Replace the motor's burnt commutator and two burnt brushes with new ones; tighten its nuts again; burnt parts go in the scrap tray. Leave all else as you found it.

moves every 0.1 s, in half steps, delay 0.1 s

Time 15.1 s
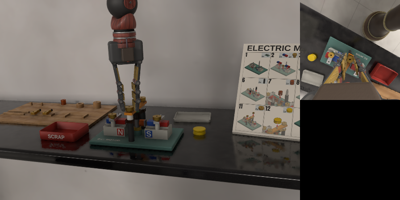C515 R482558476501600500406501467023e424412433

R497496499500386500500
R497496499502386499500
R497496499500386500500
R497496499500386500500
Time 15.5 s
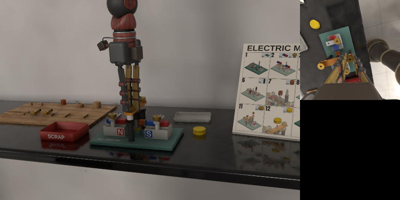C515 R482558476501600500461501408023e424412433

R496496498502386499500
R496496498500386500500
R496496498500386500500
R496496498500386500500
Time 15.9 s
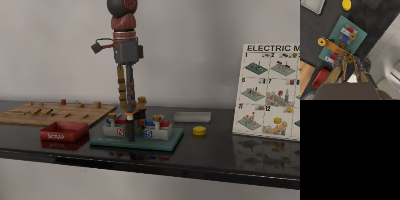C515 R482558476501600500542500409023e424412433

R496496498500386500500
R496496498500386500500
R496496498500386500500
R496496498500384500500
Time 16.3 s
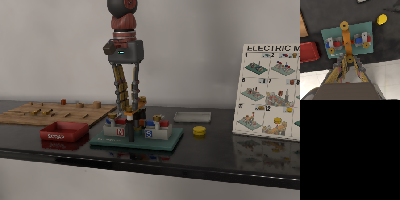C515 R482558476501600501596500471023e424412433

R496496498500384500500
R498496497499386498500
R498496497499386498500
R498496497500386500500
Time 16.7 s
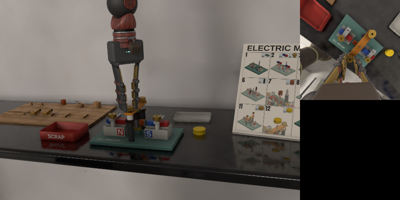C515 R482558476500600500586499552023e424412433

R498496497502386499500
R498496497501386497500
R498496497499386498500
R498496497500386500500
